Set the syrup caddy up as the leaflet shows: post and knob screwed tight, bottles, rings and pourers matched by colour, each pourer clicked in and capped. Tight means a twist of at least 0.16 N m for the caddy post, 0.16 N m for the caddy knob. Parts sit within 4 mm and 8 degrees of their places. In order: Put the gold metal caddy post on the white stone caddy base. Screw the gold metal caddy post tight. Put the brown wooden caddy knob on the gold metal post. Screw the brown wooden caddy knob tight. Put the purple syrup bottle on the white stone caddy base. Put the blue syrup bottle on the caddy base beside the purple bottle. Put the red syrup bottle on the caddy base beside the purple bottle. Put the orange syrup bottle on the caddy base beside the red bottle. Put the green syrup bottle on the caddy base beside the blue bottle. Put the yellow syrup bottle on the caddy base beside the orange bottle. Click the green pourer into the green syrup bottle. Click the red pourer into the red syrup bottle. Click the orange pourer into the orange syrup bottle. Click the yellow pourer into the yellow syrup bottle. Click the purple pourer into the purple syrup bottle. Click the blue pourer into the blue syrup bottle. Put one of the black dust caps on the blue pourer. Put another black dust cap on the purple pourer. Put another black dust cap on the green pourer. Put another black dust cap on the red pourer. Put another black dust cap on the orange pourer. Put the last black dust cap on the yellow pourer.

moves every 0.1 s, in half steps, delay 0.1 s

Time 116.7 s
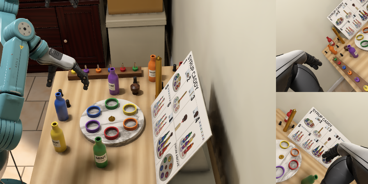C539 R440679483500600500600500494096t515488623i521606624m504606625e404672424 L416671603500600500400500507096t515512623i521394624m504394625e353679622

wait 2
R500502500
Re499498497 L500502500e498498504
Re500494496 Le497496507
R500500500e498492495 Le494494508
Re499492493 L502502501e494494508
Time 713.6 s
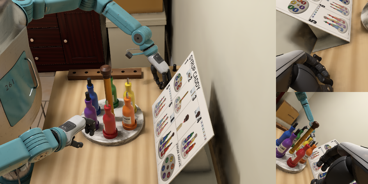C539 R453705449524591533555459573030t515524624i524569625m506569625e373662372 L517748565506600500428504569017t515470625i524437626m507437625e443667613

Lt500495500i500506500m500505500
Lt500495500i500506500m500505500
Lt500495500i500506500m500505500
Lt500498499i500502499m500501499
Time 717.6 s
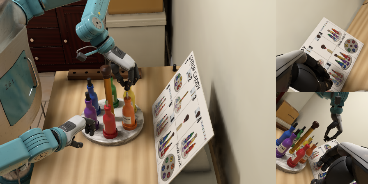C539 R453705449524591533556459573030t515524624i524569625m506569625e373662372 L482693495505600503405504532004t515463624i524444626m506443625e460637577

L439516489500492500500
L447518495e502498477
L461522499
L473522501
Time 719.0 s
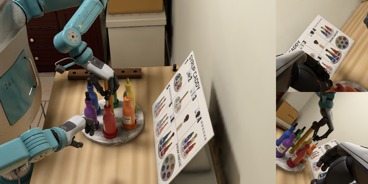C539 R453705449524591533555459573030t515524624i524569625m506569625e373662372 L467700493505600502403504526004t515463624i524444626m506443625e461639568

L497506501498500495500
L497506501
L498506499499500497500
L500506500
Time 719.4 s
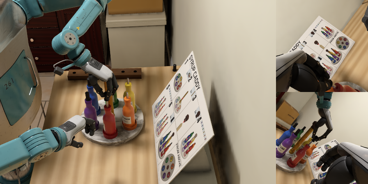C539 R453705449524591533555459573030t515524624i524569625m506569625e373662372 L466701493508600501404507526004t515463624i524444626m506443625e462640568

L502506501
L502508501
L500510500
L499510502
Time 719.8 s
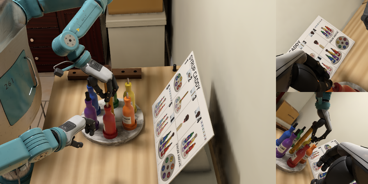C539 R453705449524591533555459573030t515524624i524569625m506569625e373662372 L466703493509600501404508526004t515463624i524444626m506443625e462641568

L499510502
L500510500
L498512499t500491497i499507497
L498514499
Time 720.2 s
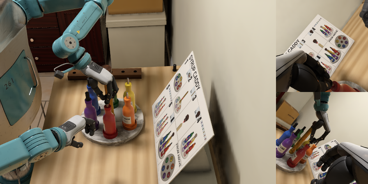C539 R453705449524591533555459573030t515524624i524569625m506569625e373662372 L466705493508600501404508526004t515463624i524444626m506443625e462642568

L500514500
L500512500
L500514500e501500498
L500514500
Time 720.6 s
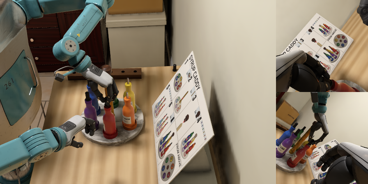C539 R453705449524591533555459573030t515524624i524569625m506569625e373662372 L466707493509600501404508526004t514464624i524446625m506443625e462644567

L500510500
L500508500
hold
hold
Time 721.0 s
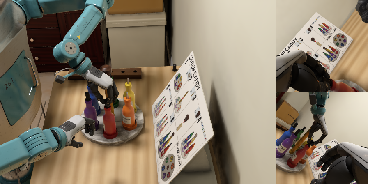C539 R453705449524591533555459573030t515524624i524569625m506569625e373662372 L466709493509600500404508526004t514464624i524446625m506444625e462644567

L499504502
L499502502t502492498i499504498m500504498
L500502500t501497499i499501499m500501499
L500502500t500501500i500499500m500499500
Lt500501500i500499500m500499500
Lt500502500i500499500m500498500
Lt500502500i500498500m500498500
Lt500506500i500493500m500494500
Lt501511500i500486500m500489500
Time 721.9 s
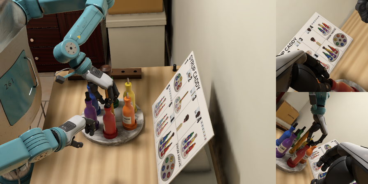C539 R453705449524591533555459573030t515524624i524569625m506569625e373662372 L466709493508600501404508526010t514467624i524443625m506441625e462644567

Lt501514500i500484500m500486500
Lt501510500
hold
hold
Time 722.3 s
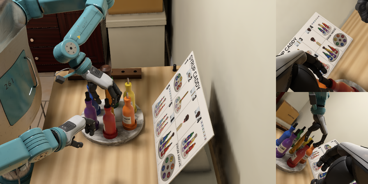C539 R453705449524591533555459573030t515524624i524569625m506569625e373662372 L466709493509600501404508526039t515480624i524426625m506426625e462644567

hold
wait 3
L500494500
L500486500
L500472500
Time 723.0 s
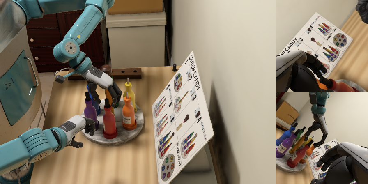C539 R453705449524591533555459573030t515524624i524569625m506569625e373662372 L466708493509600501404508526040t515481624i524426625m506426625e462644567

L499460497
L501450498
L506446501500502500500
L531454504502506501500
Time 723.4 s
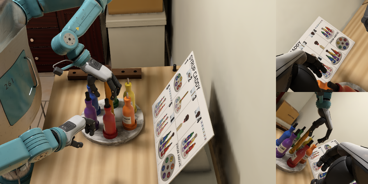C539 R453705449524591533555459573030t515524624i524569625m506569625e373662372 L466700493509600500404508526040t515481624i524426625m506426625e462640568

L558466507503512503500e492480536
L582476514502516505500
L590482524500518504500
L584488543501518503500
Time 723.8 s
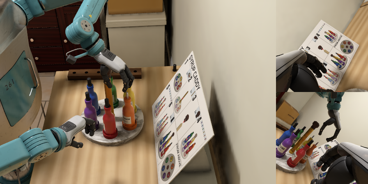C539 R453705449524591533556459573030t515524624i524569625m506569625e373662372 L479693495506600502406505535040t515481624i524426625m506426625e460636575

L569494565502518501500
L555498581500518500500e473508587
L543502588500516500500
L537506592500516500500
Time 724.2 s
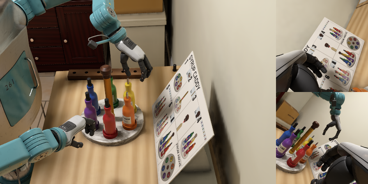C539 R453705449524591533556459572030t515524624i524569625m506569625e373662372 L493691509505600501412504547040t515481624i524426625m506426625e457639590

L534514593500514500500
L537522592500512500500e460520567
L539528588500512500500
L539534586500512500500
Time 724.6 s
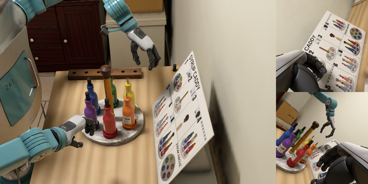C539 R453705449524591533555459573030t515524624i524569625m506569625e373662372 L501695529505600501417504555040t515481624i524426625m506426625e449643607

L539538586500512500500
L539540582500512500500
L542544577501510498500
L549556560501510498500
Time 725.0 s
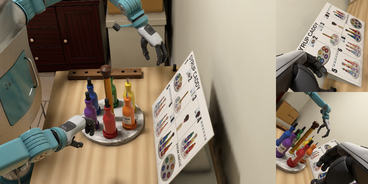C539 R453705449524591533555459573030t515524624i524569625m506569625e373662372 L510703546505600500422504563040t515481624i524426625m506426625e442648616

L558566542500510500500e516520483
L562574518500508500500
L562576500
L556576488503504499500
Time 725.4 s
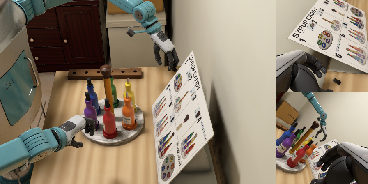C539 R453705449524591533556459573030t515524624i524569625m506569625e373662372 L523719554505600499426504567040t515481624i524426625m506426625e447655610

L553574485501504498500
L545566479501504498500
L533558476
L524548476
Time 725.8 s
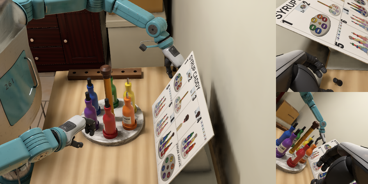C539 R453705449524591533556459573030t515524624i524569625m506569625e373662372 L532732550505600500428504569040t515481624i524426625m506426625e453663601

L516540479
L509528485
L504516491
L503506497
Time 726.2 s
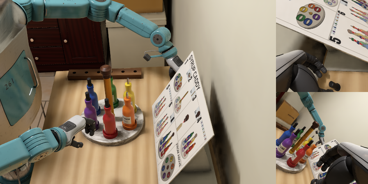C539 R453705449524591533556459573030t515524624i524569625m506569625e373662372 L535740547505600500428504569040t515481624i524426625m506426625e455669592

hold
hold
hold
L497506501t500499500i500501500m501501500
L497512501t500498500i500502500m501502500
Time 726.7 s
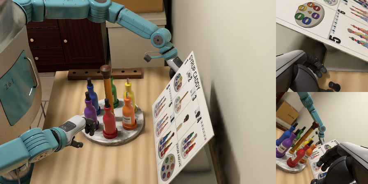C539 R453705449524591533555459573030t515524624i524569625m506569625e373662372 L536740546505600500428504569040t515481624i524426625m506426625e456670591

L497520501t501497500i499501500m500501500
L497522501t501493499i499502500m500503499
L498522504t501500500i500499500m499500500
L499520502t500497500i500502500m500502500
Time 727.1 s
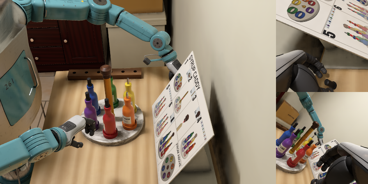C539 R453705449524591533555459573030t515524624i524569625m506569625e373662372 L535744547505600500428504569033t515476624i523428625m506428625e455672591

L499516502t500501501m500501501
L500512500t500499500i500501500m501500500
Lt500494499i500503500m500503499
Lt499500500i500501500m500501500
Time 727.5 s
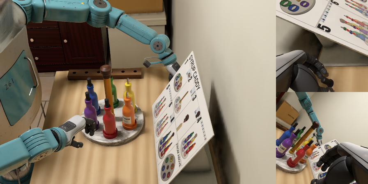C539 R453705449524591533555459573030t515524624i524569625m506569625e373662372 L535747547505600500428504569032t516476624i524429625m507429625e455674590

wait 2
Lt500498500i500502500m500502500
Lt500498500i500499500m500501500
Lt501494499i500502500m500502499
Lt500498500i500503500m500503500
Lt500497500i500502500m500502500
Lt500501500
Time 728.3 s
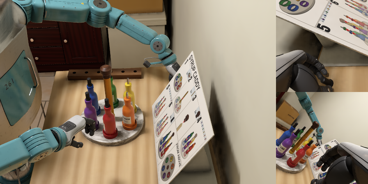C539 R453705449524591533555459573030t515524624i524569625m506569625e373662372 L535747547505600500428504569025t515472624i524432625m506432625e455674590

Lt500499500
Lt500495499i500503500m500502500
Lt500497500i500504500m500504500
Lt500497500m500504500
Lt500498500i500504500m500504500
Lt500498500i500504500m500504500
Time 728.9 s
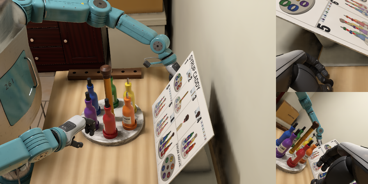C539 R453705449524591533555459573030t515524624i524569625m506569625e373662372 L535747547505600500428504569017t515468624i524436625m506436625e455674590

Lt500498500i500504500m500504500
Lt500498500i500504500m500504500
Lt499497500i500504500m500504500
Li500504500m500504500
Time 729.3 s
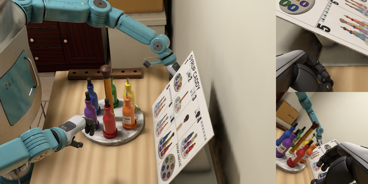C539 R453705449524591533555459573030t515524624i524569625m506569625e373662372 L535747547505600500428504569010t516466624i524441625m506442625e455674590

Lt500502500i500505500m500505500
Lt500499500i500501500m500501500
Lt501493498i499501499m500501499
Lt501487497i499502499m500502498
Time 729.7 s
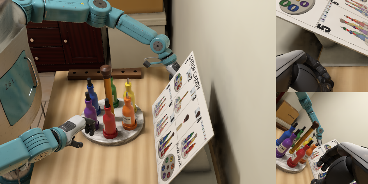C539 R453705449524591533555459573030t515524624i524569625m506569625e373662372 L535747547505600500428504569008t515467624i524444626m506445626e455674590

Lt501488496i499504498m500504497
Li499506498m499506497
Li499507498
hold
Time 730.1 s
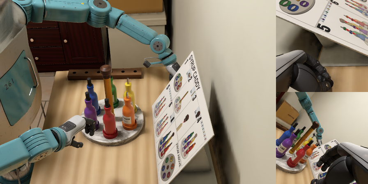C539 R453705449524591533555459573030t515524624i524569625m506569625e373662372 L535747547505600500428504569005t516463624i524443625m507444625e455674590

L499498502m500505498
L499494502e503488503
L498484504
L497474507
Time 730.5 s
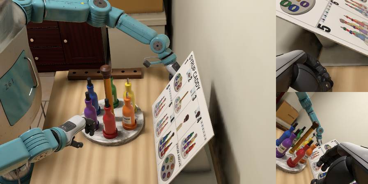C539 R453705449524591533555459573030t515524624i524569625m506569625e373662372 L535747547505600500428504569005t515464623i524444625m506444625e455673590

L490464511500502500500
L481456513500506500500
L468448516500512500500
L457444522500520500500
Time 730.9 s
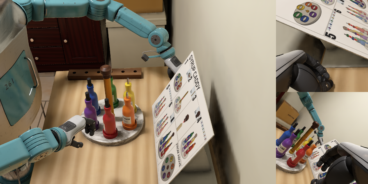C539 R453705449524591533555459573030t515524624i524569625m506569625e373662372 L533740549506600500429504570005t515464623i524444625m506444625e454668596

L448440522499526502500
L443436522499530502500
L441434513499532502500
L444434498501534503500e476470533
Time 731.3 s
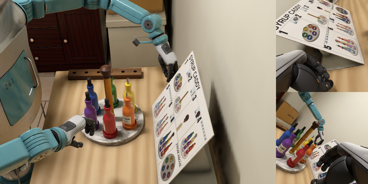C539 R453705449524591533555459573030t515524624i524569625m506569625e373662372 L522727554506600499442504582005t515464623i524444625m506444625e448662608

L446436479502536501500
L449438463499536502500
L452442451499534502500
L454442448499534502500
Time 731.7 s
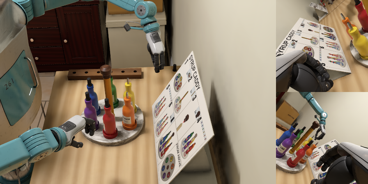C539 R453705449524591533555459573030t515524624i524569625m506569625e373662372 L511714551505600498464504593005t515464623i524444625m506445625e444657614

L454446446499536502500
L458444448499534502500
L457450445500534500500e519478478
L456458438500534500500
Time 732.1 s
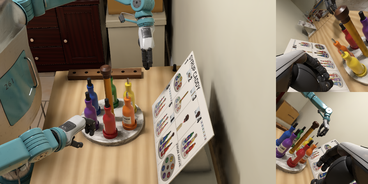C539 R453705449524591533555459573030t515524624i524569625m506569625e373662372 L501702540504600497489504599005t515464623i524444625m506445625e446654611

L457472432499530502500
L462484425499528502500
L467492423500526500500
L469498424500524500500e529494452
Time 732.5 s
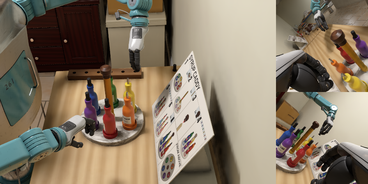C539 R453705449524591533555459573030t515524624i524569625m506569625e373662372 L492695526503600496511504599005t515464623i524444625m506445625e451651605

L472502432500520500500
L478506439500516500500
L483512450499510502500
L487520465
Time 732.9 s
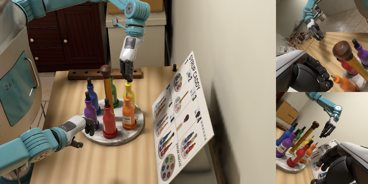C539 R453705449524591533556459573030t515524624i524569625m506569625e373662372 L486695511503600496526503596005t515464623i524444625m506445625e456651595

L490520478498502499500
L494516489
L496510494
hold
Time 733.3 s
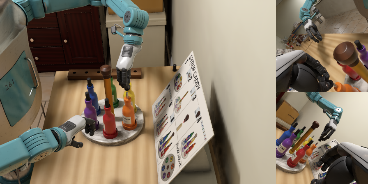C539 R453705449524591533555459573030t515524624i524569625m506569625e373662372 L484699506503600495529504596005t515464623i524444625m506445625e458653591

hold
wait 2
L502500501499500502500
Lt500491497i498507497m500504499
L503502499497500503500
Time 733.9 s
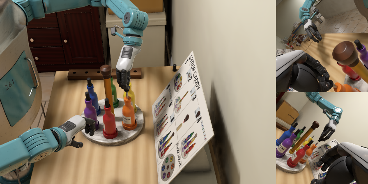C539 R453705449524591533555459573030t515524624i524569625m506569625e373662372 L484700505502600495529504596005t515464623i524444625m506445625e458653591

hold
L500504500497500503500
L500504500495500502500
L500502500495500502500
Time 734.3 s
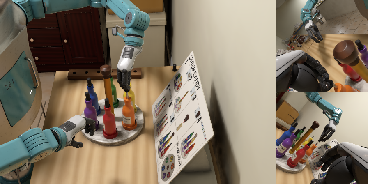C539 R453705449524591533555459573030t515524624i524569625m506569625e373662372 L484700505501600493529507596005t515464623i523444625m506445625e458654591

L500500500497500503500
L502502501497500503500
hold
L501502498497500503500
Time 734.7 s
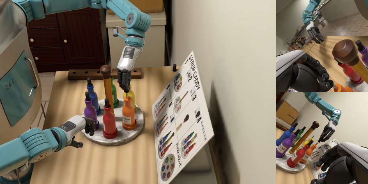C539 R453705449524591533555459573030t515524624i524569625m506569625e373662372 L484700505499599490529510595005t515464623i523444625m506445625e458656592

hold
L500500500497500501500
hold
hold
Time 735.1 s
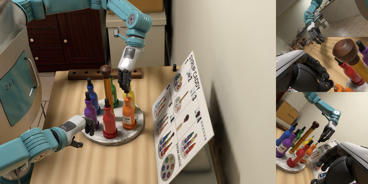C539 R453705449524591533555459573030t515524624i524569625m506569625e373662372 L484701505498599488528513595005t515464623i523444625m506445625e458657592

hold
hold
L500502500499500497500
hold
L500502500498500499500
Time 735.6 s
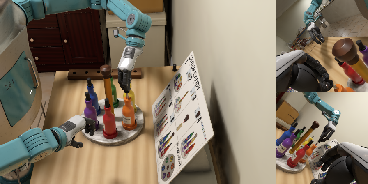C539 R453705449524591533555459573030t515524624i524569625m506569625e373662372 L484701505499599487529513595005t515464623i523444625m506445625e457657592

L500504500498500499500
L500508500
L499508502
L500508500
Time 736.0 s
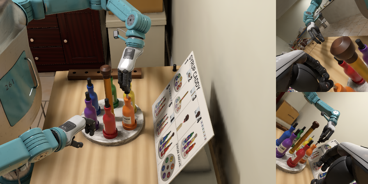C539 R453705449524591533555459573030t515524624i524569625m506569625e373662372 L484702505499599486529514595005t515464623i523444625m506445625e457658593

L498508499
L498510499
L500512500
L501512498
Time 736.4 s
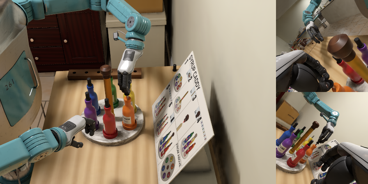C539 R453705449524591533555459573030t515524624i524569625m506569625e373662372 L484704505499599486529514595005t515464623i523444625m506445625e457659593

L501512498e501498498
L500514500
L502512501
L502514501
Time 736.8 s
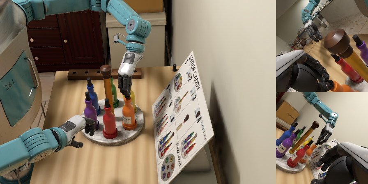C539 R453705449524591533555459573030t515524624i524569625m506569625e373662372 L484707505499599486529514595005t515464623i523444625m506445625e457659593

L500514500
L498512499
L500510500
L500510500t502491498i499506498m500505497
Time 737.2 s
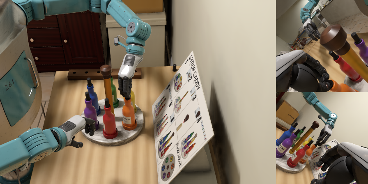C539 R453705449524591533555459573030t515524624i524569625m506569625e373662372 L484709505499599486529514595005t515464623i523444625m506445625e457660593

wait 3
L499504502
L501502503t501492498i499504499m499503499
Lt500497500i500501500m500501500
Lt500501500i500499500m500499500
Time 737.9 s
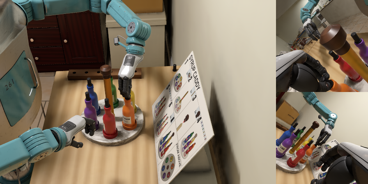C539 R453705449524591533555459573030t515524624i524569625m506569625e373662372 L484709505499599486529514595005t515464624i524444625m506445625e457660593

Lt500502500
Lt500502499i500498499m500498499
Lt500502500i500498500m500498500
Lt500506500i500493500m500492500
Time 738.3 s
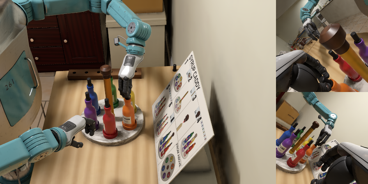C539 R453705449524591533555459573030t515524624i524569625m506569625e373662372 L484709505499599486529514595009t515467624i524442625m507443624e457660593

Lt500511500i500488500m500487500
Lt500513500i500486500m500485500
Lt500509500m500490501
Lm500495501
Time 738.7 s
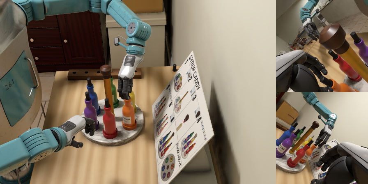C539 R453705449524591533555459573030t515524624i524569625m506569625e373662372 L484709505499599486529514595034t515478624i524429625m507429625e457661593

hold
hold
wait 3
L500492500
L500484500
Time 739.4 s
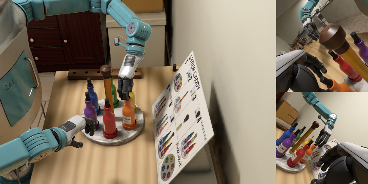C539 R453705449524591533555459573030t515524624i524569625m506569625e373662372 L484709505499599486529514595039t515481624i524426625m507426625e457661593

L500472500
L499460502
L499450506500498500500
L501448516502494501500
